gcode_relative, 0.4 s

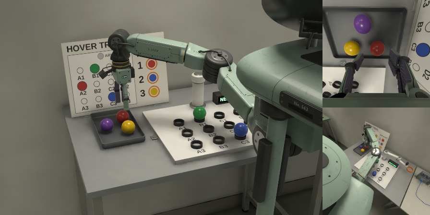R 819 221 93, -1 0 -100, 99 -16 -1, 67. Base. Camera -523 773 789, 79 -42 -45, -48 -88 -2

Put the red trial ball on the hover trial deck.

G91 G1 X3.8 Y5.9 Z-5.3 A-0.4 B0.0 C0.0 S67.2
